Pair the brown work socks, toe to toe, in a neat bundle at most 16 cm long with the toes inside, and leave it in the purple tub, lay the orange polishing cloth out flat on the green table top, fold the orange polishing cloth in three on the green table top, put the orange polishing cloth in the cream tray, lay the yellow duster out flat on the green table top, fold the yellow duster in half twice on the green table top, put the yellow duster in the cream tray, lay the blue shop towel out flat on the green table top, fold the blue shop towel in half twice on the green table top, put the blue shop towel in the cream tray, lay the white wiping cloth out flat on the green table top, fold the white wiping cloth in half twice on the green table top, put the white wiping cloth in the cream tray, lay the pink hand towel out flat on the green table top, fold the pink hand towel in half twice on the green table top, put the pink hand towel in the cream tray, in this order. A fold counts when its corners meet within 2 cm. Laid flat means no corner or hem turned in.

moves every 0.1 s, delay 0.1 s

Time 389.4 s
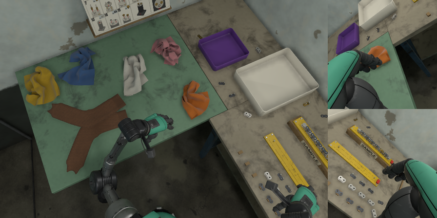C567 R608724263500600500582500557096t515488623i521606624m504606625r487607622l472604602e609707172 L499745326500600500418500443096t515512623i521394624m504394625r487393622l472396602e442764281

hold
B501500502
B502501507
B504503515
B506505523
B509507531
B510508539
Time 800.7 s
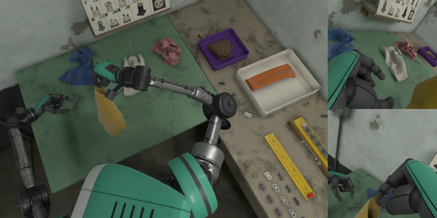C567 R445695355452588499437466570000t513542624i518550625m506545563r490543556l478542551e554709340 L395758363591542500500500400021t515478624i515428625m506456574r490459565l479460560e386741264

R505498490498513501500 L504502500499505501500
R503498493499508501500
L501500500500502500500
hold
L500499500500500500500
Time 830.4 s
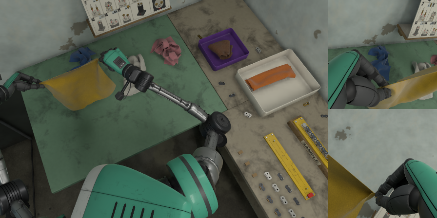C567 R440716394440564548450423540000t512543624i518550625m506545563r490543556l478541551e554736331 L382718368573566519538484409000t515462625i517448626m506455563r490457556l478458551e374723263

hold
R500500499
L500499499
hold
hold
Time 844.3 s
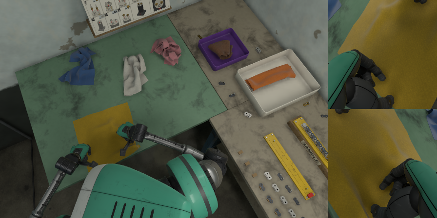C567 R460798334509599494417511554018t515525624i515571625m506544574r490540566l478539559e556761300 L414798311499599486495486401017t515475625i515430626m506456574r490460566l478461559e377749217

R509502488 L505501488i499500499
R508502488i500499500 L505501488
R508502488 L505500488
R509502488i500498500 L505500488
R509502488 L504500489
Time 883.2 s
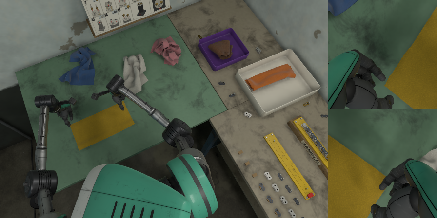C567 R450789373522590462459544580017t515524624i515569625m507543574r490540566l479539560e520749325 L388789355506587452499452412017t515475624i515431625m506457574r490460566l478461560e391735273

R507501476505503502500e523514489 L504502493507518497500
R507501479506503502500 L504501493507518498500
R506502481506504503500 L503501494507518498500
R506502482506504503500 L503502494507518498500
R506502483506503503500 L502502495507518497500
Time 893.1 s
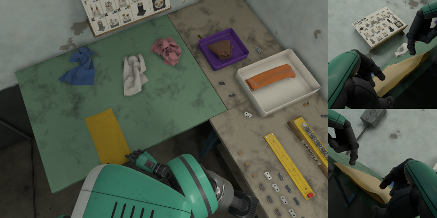C567 R462801313431562537445422529020t515523624i515571625m507543574r490540566l479539560e577753258 L437801300511565575491576436019t515477625i515429626m506457574r490460566l478461560e392749184

R495499505 L499500507
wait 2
Lt500498500i500501500
R501499499t500504500i500496500 L500499499t500497499i500502499
R502499499t500505500 L500499497t500493499i501507499m500500499r500500499l500500498
R503499499i500496500 L499499497t500495500i500505500m500499500r499500500l501500500
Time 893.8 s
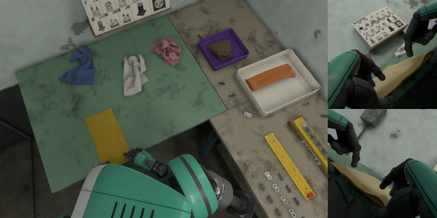C567 R461801314431562537445422529017t515525624i515569625m507543574r490540566l479539560e577753259 L437801302511565575491576436016t515475624i515431625m506457574r490460566l478461560e392750185

R503499499t500506500i500494500 L499499497t500494500i500505500
R502499498t500504500i500493500 L500498498t500497500m500500501r500500501l500500501
R502499499t500504500i500496500 L500498498t500497500i500504500
R501499499t500503500i500495500 L500499499t500497500
Rt500504500i500497500 Lt499496500i500503500
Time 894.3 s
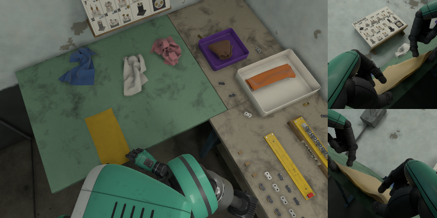C567 R463801314431562537445422529006t515531624i515562625m507543574r490540566l479539560e578752259 L437800301511565575491576436006t516468624i516438625m506457574r490460566l479461560e391749184

Rt500502499 Lt500498500
Rt501506498i501493498m500500498r500500498l500500498 Lt500494498i501506498m500500498r500500498l500500498
Rt500503500i501495500m499500500r499500500l499500500 Lt500497500i500503500m499500500r500500499l501500500
Rr500500501 Lt500497501i500502501m500500501r500500501
Ri500498501m500500501r500500501l500500501 Lm500500501r500500501l500500501
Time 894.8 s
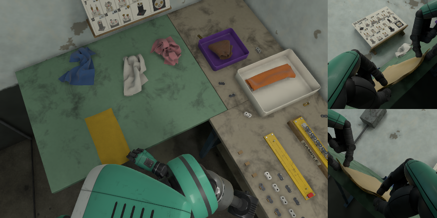C567 R462801313431562537445422529000t515537623i516555625m506543573r490540565l478539559e578752259 L437800301511565575491576436000t515462624i516443625m506457574r490460565l479461559e391749184

Rt499503501i500496500 Lt500496500i501504500
Rt500504500i501495499 Lt500494500i501505500
Rt500505500i501494499 Lt500494500i501505500
R501500500t500507500 Lt500493499i501506499
Ri500498500 Lt500493499i501508498
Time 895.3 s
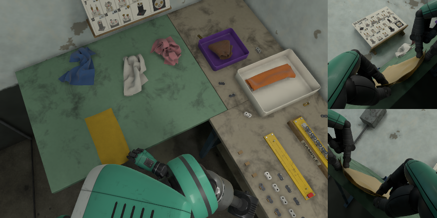C567 R462800313431562537445422529000t515538625i517553626m506543574r490540566l479539560e578752259 L437800301511565575491576436000t515460626i516444627m506457575r490460566l479461560e391749184

Ri500497499 Lt500495498i500506498
Rt501509497i502490497m500500499r500500499l500500499 Lt501490497i501511497m500500498r500500499l500500499
Rt501513495i502486495m500500497r500500497l501500497 Lt502484495i503516495m500500497r500500497l501500497
Rt502516494i503484494 Lt501486496i502514495m500500497
Rm500500497r500500497l501501497 Lm500500497r500500497l501499497
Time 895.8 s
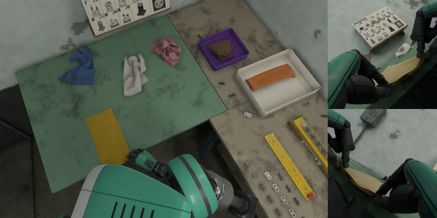C567 R463800313431562537445422529000t515538626i516552626m506543572r490540564l479539558e578752259 L437800301511565575491576436000t515459626i517445627m506457572r490460564l479461558e391749184

Rt501518494m500500497r500500497 Lt501490497i501511497m500500497r500500497
Ri501485494m500500497r500500497l500500498 Lm500500497r500500497l500500498
Rm500500497r500500497l500500498 Lm500500497r500499498l500500498
Rm500500497l500500498
Rm500500497r500501497l500501498 L500500500r500499499l500499499
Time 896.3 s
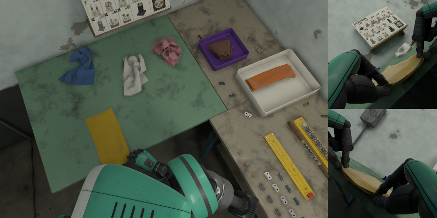C567 R463801313431562537445422529000t515539626i517553626m506544567r490540560l479540554e578752259 L437800301511565575491576436000t514459626i516445627m506456567r490459560l479460554e391749184

Rm500500497l500501498
hold
Rm500501498r500501499l500501499
Rl500501499
Rm500501499r499501499
Rr499501499
hold
Rr500501499
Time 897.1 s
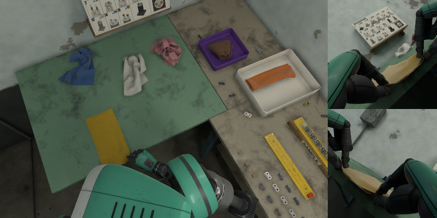C567 R463800313431562537445422529000t515539626i517553626m506545563r490543556l478542551e578752259 L437800301511565575491576436000t514459626i516445627m506456567r490459560l479459554e391749184

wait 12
R500499500 L500499500
R499496500500500499500 L499496500499500500500
R499492500499500498500 L499492501498500500500
R499489501498500498500 L499489502498500500500e505498492
R500488502498500498500 L499487503497500500500
R498486504495500496500 L498487506493499499500
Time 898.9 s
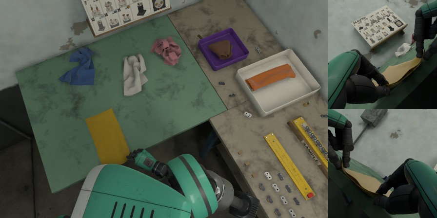C567 R462797314433564536443423531000t515540625i517553626m506545563r490543556l478542551e579751257 L436797301511567574491575434000t514459626i516445627m506456567r490459560l479459554e393748181

R496485507493500493500 L497486508490499498500t502489497e533507482
R495487509493500493500 L496484509491499498500i502512496e523506489
R496490508494500495500 L496486508494500498500t502488497i502513496m500499499r500499499e499501502
R496491508495500496500 L498490509494501499500t502487496l500500499e477497514
R496491508495500496500 L498493509494501499500i502514495m500499498r499499498
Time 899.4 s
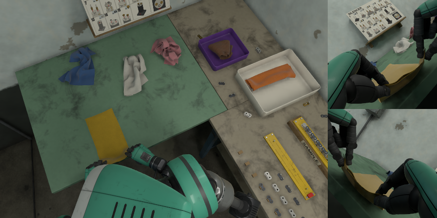C567 R461792316439574529436433538000t515540625i517553626m506545563r490543556l478542551e578752257 L435791304512575565494566425000t514459626i517445627m506456566r490458559l479459554e397749179

R495490509495501496500 L496492509493500499500t502486496i502514495m500500498l500499498
R493487514493501494500 L493488513490500498500i502515495m500500498r500499498
R491483518490501492500e480518506 L491483517487499497500t502485495i502517494
R490480521487501490500 L489482520484498495500t502484494i502518493m500500499
R490480521485502490500 L489482521481498494500
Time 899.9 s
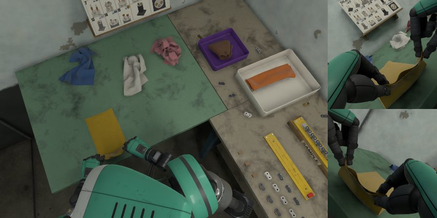C567 R458786323448583519430446547000t514540625i517554626m506545563r490543556l478542551e570759260 L432785311515584552496553415000t515459626i519446627m506455564r490457557l478458552e376743197

R489480522483502490500 L489481522481498493500t501483494l500500499
R489481523483502489500 L490481523481498493500r499500499
R489483524483502489500 L490483523481498493500
R489486523484503490500e458514543 L490485523481498492500m500499499
R489490522484504491500 L490488522483497492500
